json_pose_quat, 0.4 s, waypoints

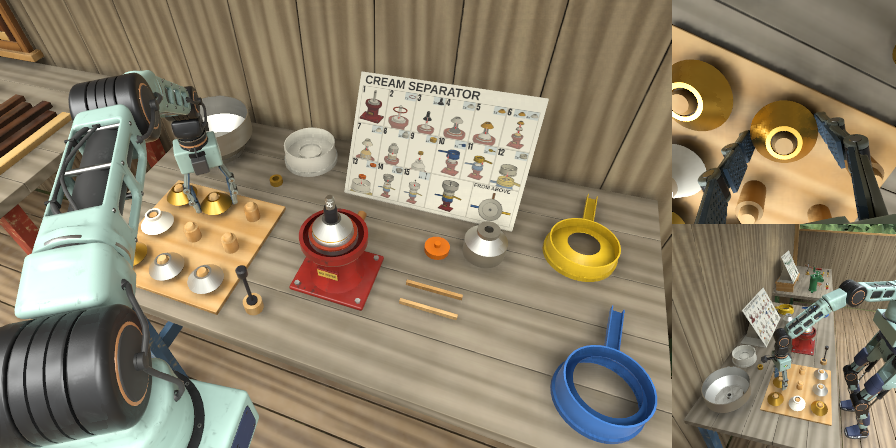R 645 249 26, 0 0 -100, 50 -86 0, 79. Base. Camera -82 -286 815, 65 20 -73, 22 -97 -7
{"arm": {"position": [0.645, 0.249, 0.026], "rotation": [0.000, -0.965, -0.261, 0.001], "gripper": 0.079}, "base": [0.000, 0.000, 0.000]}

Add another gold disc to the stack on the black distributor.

{"arm": {"position": [0.643, 0.245, 0.080], "gripper": 0.071}}
